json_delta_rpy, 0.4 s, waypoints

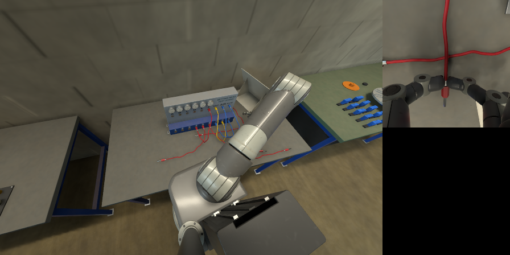R 348 -573 838, 5 -1 -100, 97 -23 5, 2, tips 0 -14 158, 30 116 164, 0 11 160, -30 116 164. Base. Head -24 56. Camera 5 128 1698, 51 -22 -83, -40 -91 0

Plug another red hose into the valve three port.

{"arm": {"position": {"x": -12.2, "y": -23.4, "z": 5.5}, "rotation": {"roll": 0.4, "pitch": -0.2, "yaw": -2.5}, "grip": 0.00, "thumb": {"thumb_x": 0.0, "thumb_y": 3.6, "thumb_z": -1.8}, "index": {"index_x": 0.0, "index_y": 0.8, "index_z": -0.6}, "middle": {"middle_x": 0.0, "middle_y": -5.7, "middle_z": -2.8}, "ring": {"ring_x": 0.0, "ring_y": 1.7, "ring_z": -1.4}}, "base": {"forward": -0.1, "left": 0.0, "turn_left": 0.0}}
